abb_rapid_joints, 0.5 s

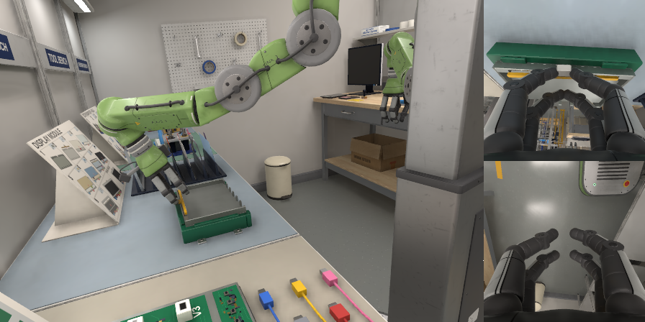R joints 43 -35 45 107 109 160 -24, 267 -372 139, 0 0 -100, 0 100 0, 15, tips 18 -16 147, 18 16 147, -18 16 147, -18 -16 147. L joints 51 3 47 38 128 150 -123, 340 456 68, -13 -43 -89, 98 -21 -4, 14, tips 18 14 146, 18 -16 146, -18 -5 145, -18 5 145. Torso joints 842. Base. Camera -372 644 371, 84 -46 -30, -51 -86 -10
T_ROB_R: MoveAbsJ [43.2,-35.3,45.4,106.9,109.4,160.0,-23.8], vmax, fine, tool0;
T_ROB_R: g_MoveTo 15.0;
T_ROB_R: Set_thumb [18.4,-15.5,146.8];
T_ROB_R: Set_index [18.4,15.5,146.7];
T_ROB_R: Set_middle [-18.4,15.5,146.7];
T_ROB_R: Set_ring [-18.4,-15.5,146.7];
T_ROB_L: MoveAbsJ [51.4,3.4,47.3,38.4,128.5,150.3,-122.8], vmax, fine, tool0;
T_ROB_L: g_MoveTo 14.2;
T_ROB_L: Set_thumb [18.1,14.1,145.7];
T_ROB_L: Set_index [18.4,-16.1,145.9];
T_ROB_L: Set_middle [-18.4,-5.1,145.3];
T_ROB_L: Set_ring [-18.4,5.1,145.2];
Set_torso [842.5];
Set_base [0.0,0.0,0.0];

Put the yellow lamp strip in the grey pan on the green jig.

T_ROB_R: g_MoveTo 15.1;
T_ROB_R: Set_thumb [18.4,-16.0,147.2];
T_ROB_R: Set_index [18.4,15.5,146.2];
T_ROB_R: Set_middle [-18.4,15.5,146.2];
T_ROB_R: Set_ring [-18.4,-15.5,146.2];
T_ROB_L: MoveAbsJ [52.9,3.0,44.9,40.9,132.2,147.5,-122.4], vmax, fine, tool0;
T_ROB_L: g_MoveTo 0.0;
T_ROB_L: Set_thumb [18.7,0.1,139.7];
T_ROB_L: Set_index [16.4,5.3,136.8];
T_ROB_L: Set_middle [-18.4,14.1,135.2];
T_ROB_L: Set_ring [-18.4,-14.0,135.1];
Set_base [0.1,0.1,0.0];
